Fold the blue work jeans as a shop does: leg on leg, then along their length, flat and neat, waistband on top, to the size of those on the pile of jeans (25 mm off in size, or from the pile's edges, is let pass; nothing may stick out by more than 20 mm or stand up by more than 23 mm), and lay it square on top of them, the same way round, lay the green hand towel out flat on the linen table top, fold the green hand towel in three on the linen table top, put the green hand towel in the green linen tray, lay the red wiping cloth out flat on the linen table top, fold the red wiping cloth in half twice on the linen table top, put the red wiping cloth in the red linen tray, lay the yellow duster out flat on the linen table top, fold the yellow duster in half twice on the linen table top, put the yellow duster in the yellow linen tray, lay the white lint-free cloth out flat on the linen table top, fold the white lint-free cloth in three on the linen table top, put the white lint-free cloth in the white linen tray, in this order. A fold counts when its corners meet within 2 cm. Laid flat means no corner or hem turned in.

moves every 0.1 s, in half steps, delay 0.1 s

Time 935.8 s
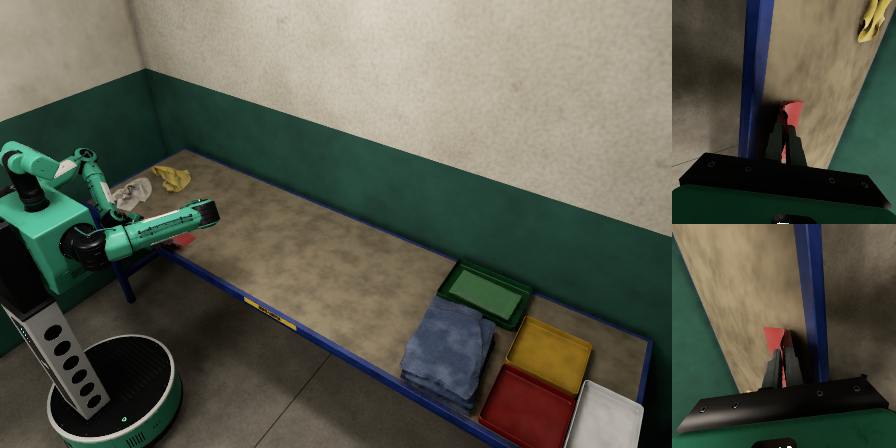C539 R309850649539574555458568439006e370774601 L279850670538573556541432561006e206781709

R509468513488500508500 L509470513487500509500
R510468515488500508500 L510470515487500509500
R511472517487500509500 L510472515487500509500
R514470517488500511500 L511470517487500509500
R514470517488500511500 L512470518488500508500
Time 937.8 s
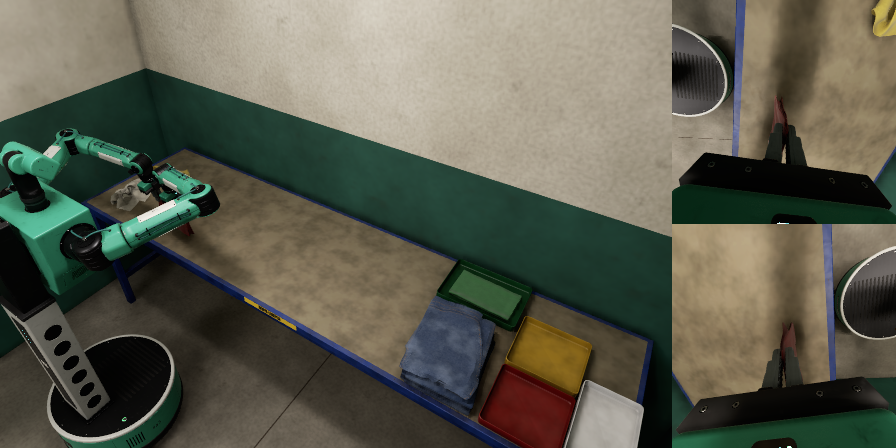C539 R323820669509599513444515419006e376750591 L292820690509599512556485582006e199757711

R508464509490500507500 L505462511492500506500
R507464507492500506500 L506464508492500506500
R505470507493500505500 L505470507495500506500
R502478503495500503500 L502478503496500505500
R500488500 L500488500
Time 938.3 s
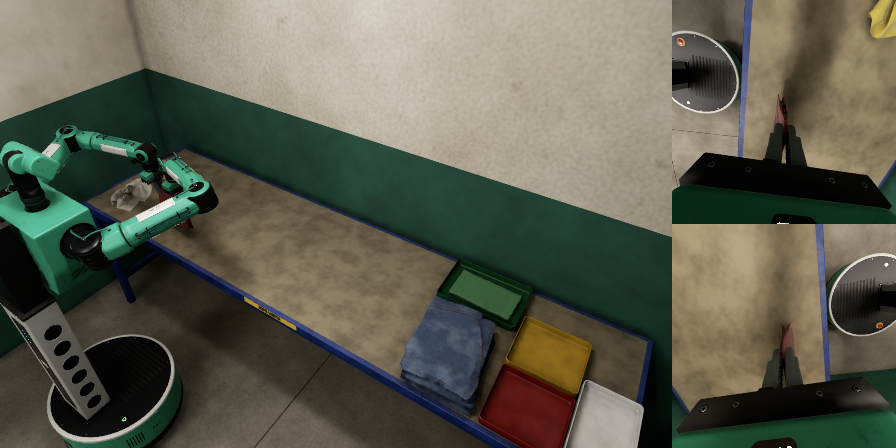C539 R325811672503600505443506418006e375748592 L294811692503600505556494582006e201753710

hold
L499498498
hold
hold
hold
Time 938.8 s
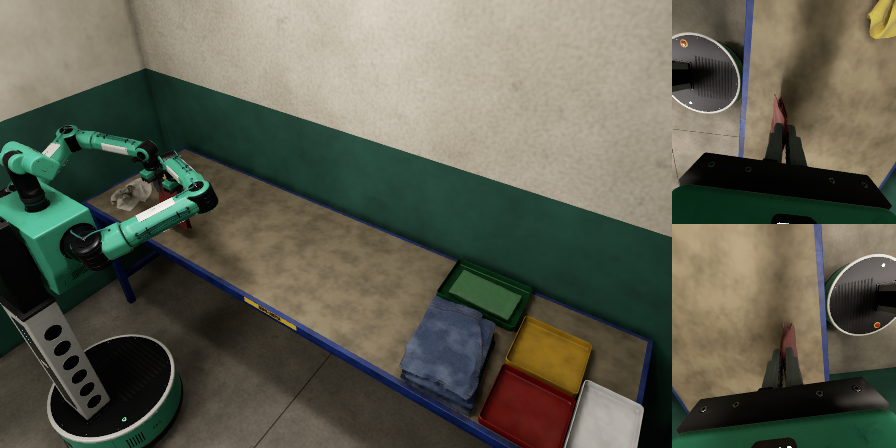C539 R325811672503600504443505418006e374748592 L294811692503600505556495582006e201752710

hold
hold
hold
hold
hold
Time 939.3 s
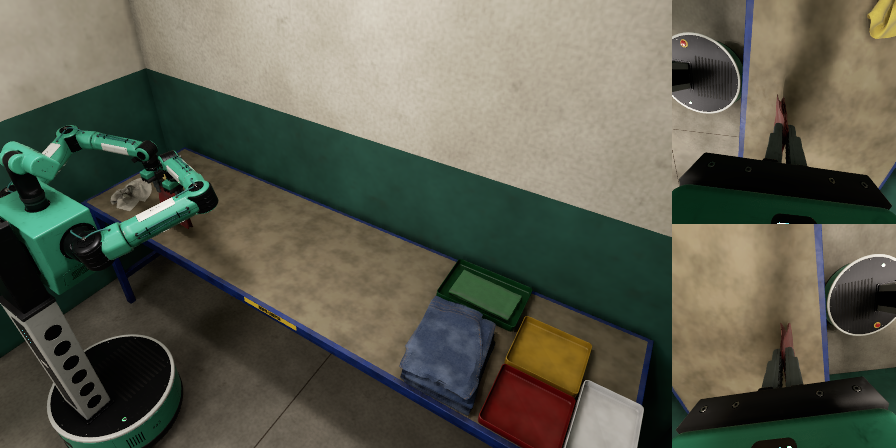C539 R325811672503600504443505418006e374748592 L294811692503600505556494582006e201752710

hold
hold
hold
hold
hold
